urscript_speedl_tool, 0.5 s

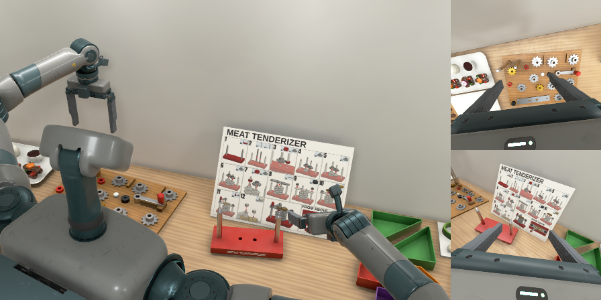R 269 941 1075, -14 55 83, 99 0 17, 128. L -411 924 1479, 0 100 -1, 96 0 -29, 128. Base. Camera 1169, 1 57 82, 100 -2 0

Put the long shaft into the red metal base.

speedl(in_tool([0.000, -0.001, 0.000, 0.00, 0.00, 0.00]), a=5) # right
rq_move(0) # right
speedl(in_tool([0.046, -0.121, 0.036, -0.01, 0.01, -0.13]), a=5) # left
rq_move(0) # left
set_base([0.000, 0.000, 0.000])
